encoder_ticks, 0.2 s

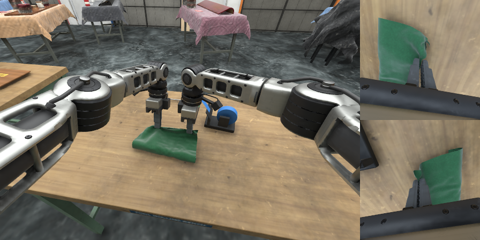R joints 81 4 -92 54 90 -85 -28, 523 -15 904, -10 2 -100, -97 21 10, 2. L joints 83 -3 -109 20 108 -92 -80, 558 113 892, -26 5 -96, 94 -20 -26, 6. Torso joints 443. Base. Camera 123 4 1322, 73 3 -68, 5 -100 0
2973,2097,999,2662,3067,1076,1725,2,2990,2018,806,2273,3280,1001,1136,6,443,0,0,2048

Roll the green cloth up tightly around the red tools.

2965,2093,997,2654,3063,1083,1721,0,2978,2001,782,2237,3300,1009,1118,5,443,0,0,2048
